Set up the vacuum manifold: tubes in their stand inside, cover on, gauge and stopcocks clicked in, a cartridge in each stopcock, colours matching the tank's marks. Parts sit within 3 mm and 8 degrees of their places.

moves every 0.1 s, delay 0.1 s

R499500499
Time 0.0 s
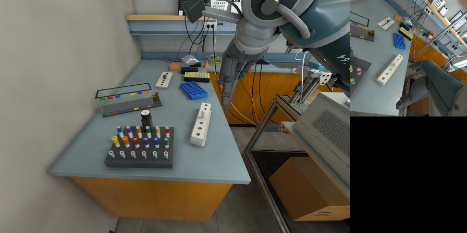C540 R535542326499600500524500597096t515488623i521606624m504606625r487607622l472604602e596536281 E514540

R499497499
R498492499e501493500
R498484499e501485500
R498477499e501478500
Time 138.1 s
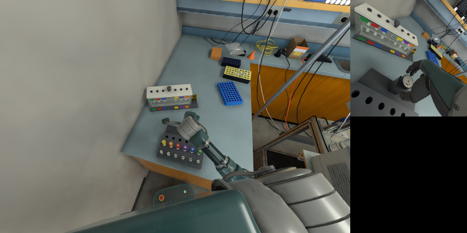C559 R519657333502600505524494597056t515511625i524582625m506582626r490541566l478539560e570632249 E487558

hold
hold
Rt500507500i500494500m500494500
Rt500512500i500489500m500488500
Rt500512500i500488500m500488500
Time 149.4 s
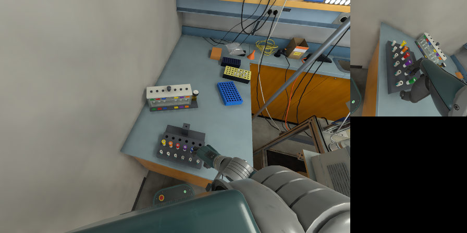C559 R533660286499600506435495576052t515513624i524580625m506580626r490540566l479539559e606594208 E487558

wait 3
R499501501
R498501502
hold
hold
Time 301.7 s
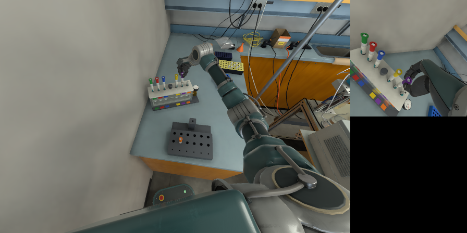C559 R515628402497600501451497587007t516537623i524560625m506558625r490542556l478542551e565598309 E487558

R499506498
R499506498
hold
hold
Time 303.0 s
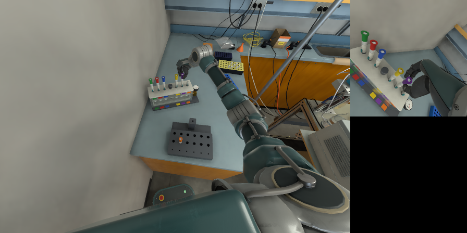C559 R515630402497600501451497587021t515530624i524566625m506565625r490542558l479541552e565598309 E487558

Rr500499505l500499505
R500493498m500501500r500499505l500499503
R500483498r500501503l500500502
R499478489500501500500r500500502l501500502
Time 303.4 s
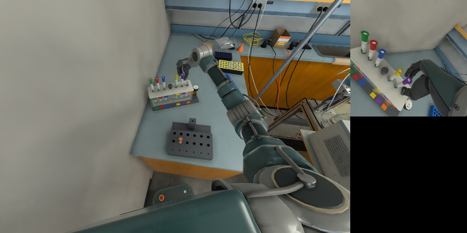C559 R515629402497600501451497587029t515524625i524569625m506569625r490540564l478539557e565598309 E487558

R497483472500502500500i500501500r500500502e517503491
R497495456500503499500
R498507448500504499500l500500501
R497515446500506500500
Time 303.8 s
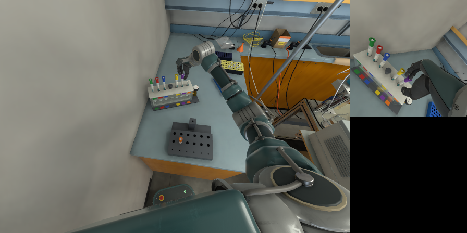C559 R514624393498600502454497589030t515524625i524569625m506569625r490540566l479539559e571600305 E487558

R496519446499506500500
R496520447499506500500
R497521447499507500500
R497522448500507500500
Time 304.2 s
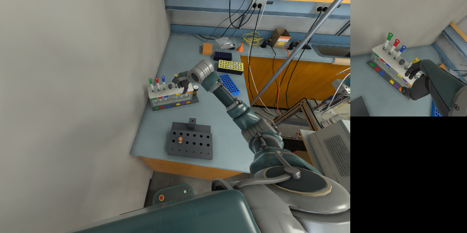C559 R513631372498600502461497592030t515524625i524569625m506569625r490540566l479539560e580608293 E487558

R497522448500507500500
R496522448500507500500
R496522448499507500500
R497523449499507499500
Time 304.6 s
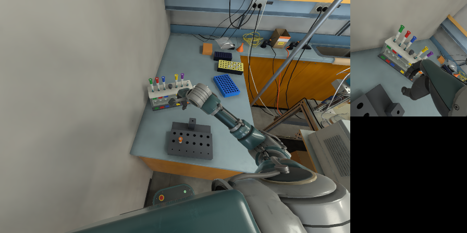C559 R512640351498600503471496596030t515524625i524569625m506569625r490540566l479539560e585615279 E487558

R497523450500506499500e508510467
R497523449500506499500e508508466
R497523449500505500500
R497521454499504500500
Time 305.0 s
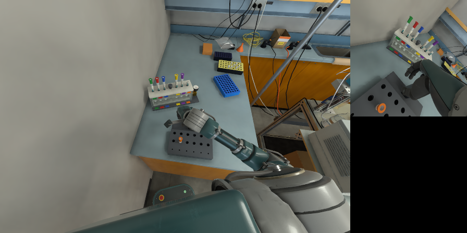C559 R511649331499600504480496598030t515524625i524569625m506569625r490540566l479539560e588619265 E487558

R497517463499503500500
R497511474
R498506484
R499503492
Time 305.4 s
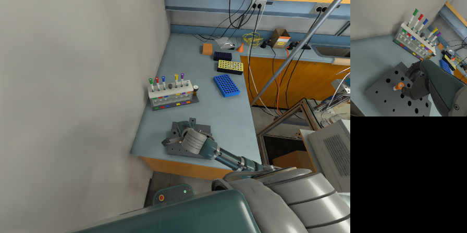C559 R511657315499600503484497599030t515524625i524569625m506569625r490540566l479539560e589622253 E487558

R499502496
hold
hold
hold
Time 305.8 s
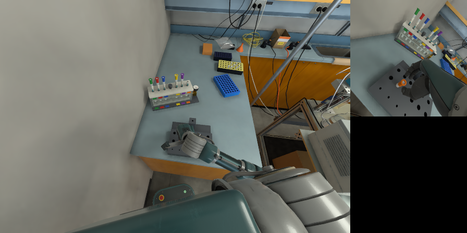C559 R510657314499600503484497599030t515524625i524569625m506569625r490540566l479539560e589622252 E487558

hold
hold
R499500500
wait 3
R499506501501501499500
R499513502
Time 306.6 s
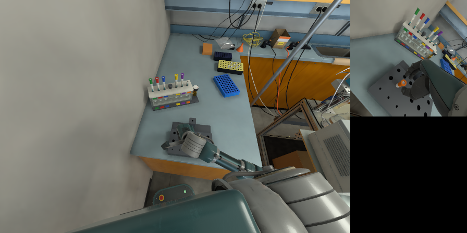C559 R510657314499600503484497599030t515524625i524569625m506569625r490540566l479539560e589622252 E487558

R498518501
R499517499
R499512498
R499507498
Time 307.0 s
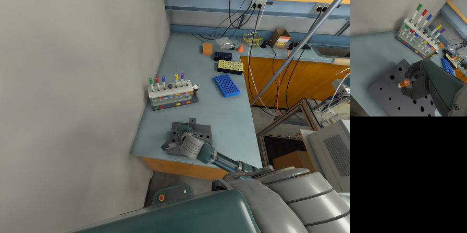C559 R510664315500600504485497599030t515524625i524569625m506569625r490540566l479539560e588623250 E487558

hold
hold
hold
Rt500507499i500496500m500495500
Rt500512499i500490500m500489500
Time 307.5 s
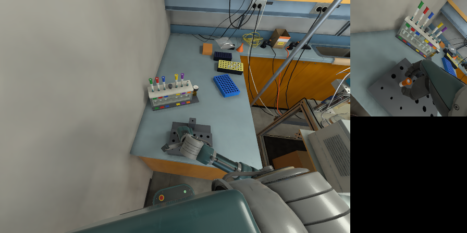C559 R510665315500600504485496599030t515524625i524569625m506569625r490540566l479539560e588623250 E487558

Rt500511500i500489500m500489500
Rt500501500i499500500m500500499
Rt500505499i499498500m500498499r500500498l500500498
Rt500508498i499497499m500496499r500500497
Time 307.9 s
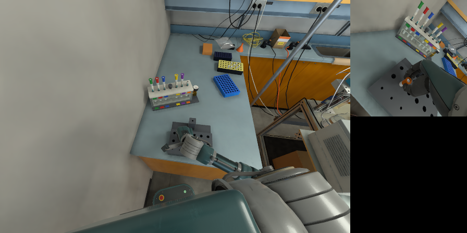C559 R510665315500600504485496599011t515534624i524561625m506560625r490540566l479539560e588623250 E487558

R499494499l501500497
R499484499r500500497e504497506
R500475501t500507498i500496499r500500497l501501498e504496510
R500470505m500496498l500500498e503497513
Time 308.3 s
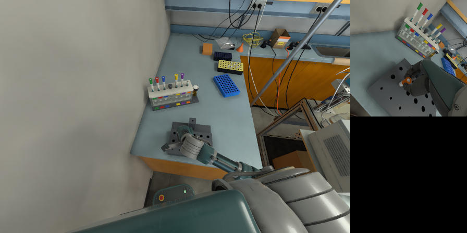C559 R510663315500600504485496599008t515537624i524560625m506559625r491540563l479539557e588622251 E487558

R501467516500499500500r500500497l500500498
R502464530500497500500l500500498
R504462541501496500500r500500497l500501498
R505463547501496500500
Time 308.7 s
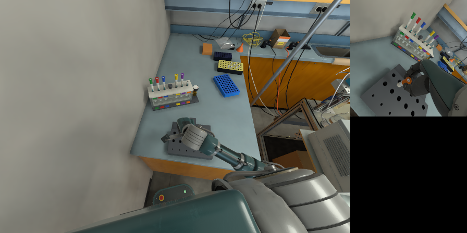C559 R511650321500600504483496599007t515537624i524559625m507558625r491540560l479540554e588621259 E487558

R505465548500495500500t501508498r499501498l500501498
R504465548500495500500
R504466548501494500500
R504468549501494500500i499497499r500501499l500501499
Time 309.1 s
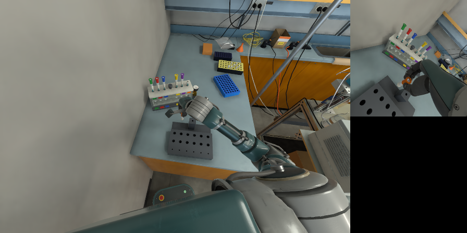C559 R513635341499600504477496597007t516537624i524559625m507558625r490541557l478541552e586616275 E487558

R505470550501494500500
R505471551501494500500
R505472552501494500500r500502499
R505473553501494500500
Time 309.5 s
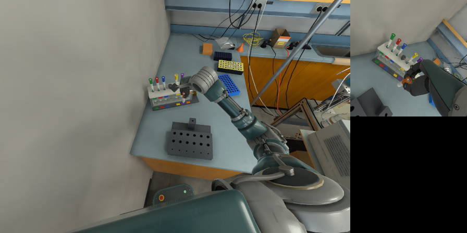C559 R515623362499600504468496595007t516537624i524560625m507558625r490542556l478542551e583609289 E487558

R505476553502494500500
R505479554502494500500
R505483555501495500500
R504487556501495500500
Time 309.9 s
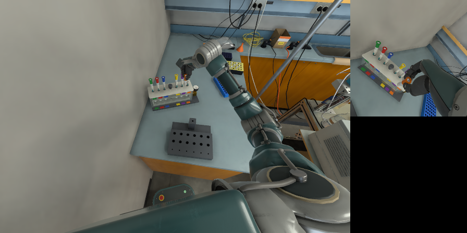C559 R518612387498600505459495591007t516537624i524560625m507558625r490543556l478542551e574598305 E487558

R504497555501496499500
R505510554502496499500
R504523543502497500500
R503531527501498500500
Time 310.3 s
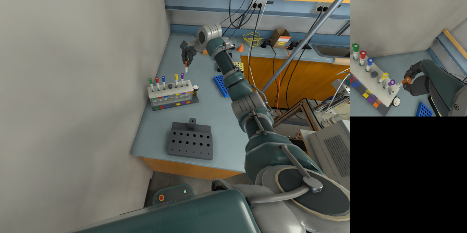C559 R521612410498600505453495588007t516537624i524560625m507558625r490543556l478542551e563589315 E487558

R501529511501499499500
R500521502501499499500
R499511498
R499505498
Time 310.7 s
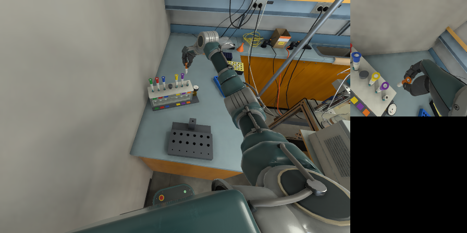C559 R521621415498600505452495587007t516537624i524560625m507558625r490543556l478542551e560590315 E487558

hold
hold
hold
hold
hold
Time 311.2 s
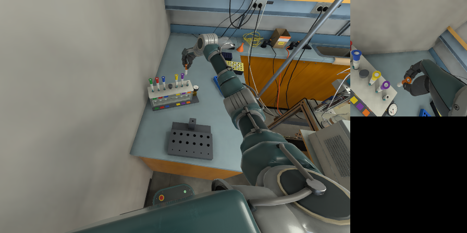C559 R521623415498600505452495587007t516537624i524560625m507558625r490543556l478542551e560590315 E487558

R499499497
hold
hold
R499498498
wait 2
R502500489
R504500481499500500500
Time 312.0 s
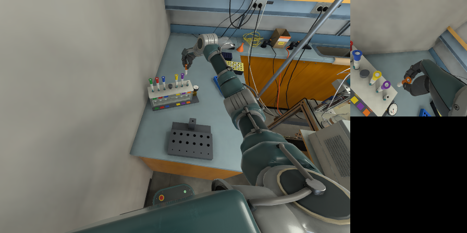C559 R521623415498600505452495587007t516537624i524560625m507558625r490543556l478542551e560590315 E487558

R506502477498500500500
R505502479498500500500
R503505484498500500500
R501505490
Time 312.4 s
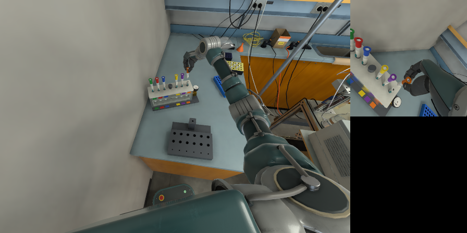C559 R523624407498600503452496587007t516537624i524560625m507558625r490543556l478542551e566595311 E487558

R500503495499500500500
R500502496
R499503497
R499505498
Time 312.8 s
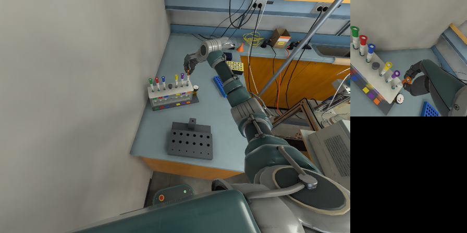C559 R524626405498600502452497588007t516537624i524560625m507558625r490543556l478542551e567596309 E487558

R499506499
R499505499
R499503498
hold
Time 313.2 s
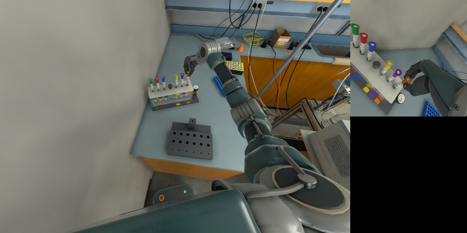C559 R524628405498600502452498588007t516537624i524560625m507558625r490543556l478542551e567597309 E487558

hold
hold
R499503499
R499506499
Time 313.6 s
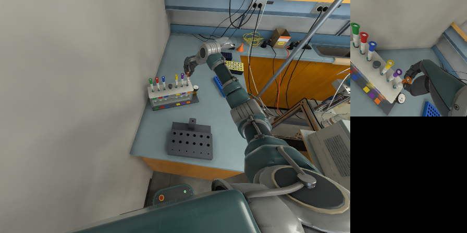C559 R524628405498600502452497588007t516537624i524560625m507558625r490543556l478542551e567597308 E487558

R499505498
hold
hold
hold
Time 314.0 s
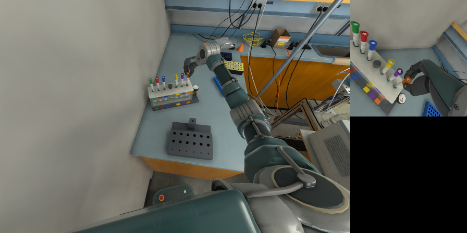C559 R524630405498600502452497588007t516537624i524560625m507558625r490543556l478542551e567598309 E487558

Rt500504499i500499500m500498500
Rt500499500i500500501m500500501
Ri500501500m500501500
Rt500498500i500502500m500502500
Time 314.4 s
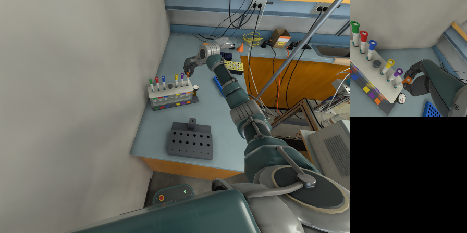C559 R524630405498600502452497588008t516536624i524560626m507559625r490543556l478542551e567598309 E487558

Rt500498500i500503499m500503499
Rt500497500i500503500m500503500
Rt500491500i500508500m500508500r500498504l500499503
Rt500491500
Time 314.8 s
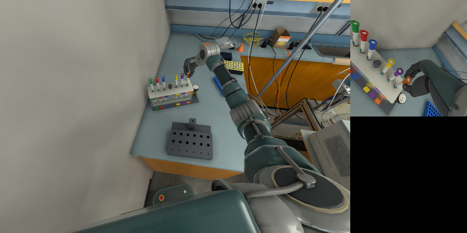C559 R524630405498600502452498588014t516534624i524563625m507561625r490543556l478542551e567598308 E487558

Rt499493500i500504500m500506500r500498507l501498506
Rl500499503
Rl500500503
Rr500500502l500500502
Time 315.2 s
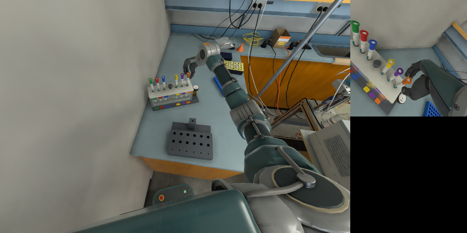C559 R524630405498600502452497588029t515525624i524569625m507569625r490541563l478540556e567598308 E487558

R499494498r500500502
R499484498r500500502
R505472500l500500501
R515464503
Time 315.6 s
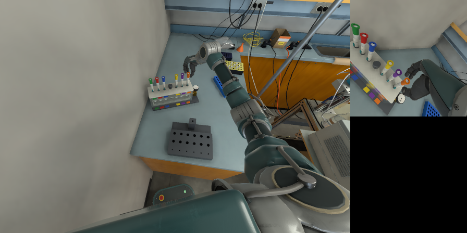C559 R524626405498600502452497588030t515524624i524569625m507569625r490541565l478540558e567597308 E487558

R528463506
R537467508l501499501
R539475508
R533484507
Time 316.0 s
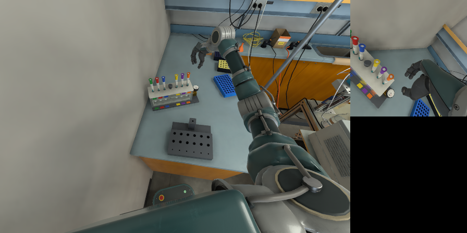C559 R536612408498600502452497588030t515524624i524569625m507569625r490541566l479539559e571590311 E487558

R523493504
R514498502
R506500500
R502499499
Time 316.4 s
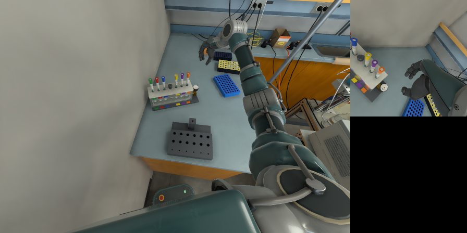C559 R545610410498600502452497588030t515524624i524569625m507569625r490541566l479539560e574586312 E487558

R500499499
hold
hold
hold
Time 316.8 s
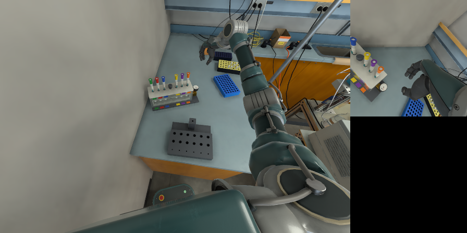C559 R546610410498600502452497588030t515524624i524569625m507569625r490541566l479539560e574586312 E487558

hold
hold
hold
hold
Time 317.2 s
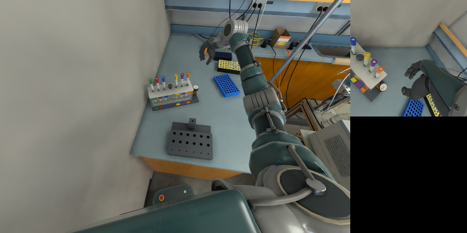C559 R545610410498600502452497588030t515524624i524569625m507569625r490541566l479539560e574586312 E487558

hold
hold
hold
hold
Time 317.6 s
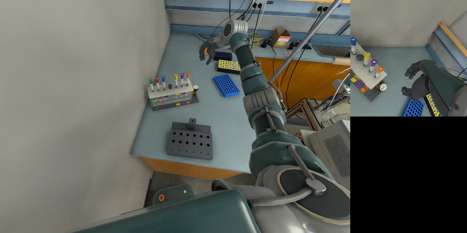C559 R545610410498600502452497588030t515524624i524569625m507569625r490541566l479539560e574586312 E487558

done
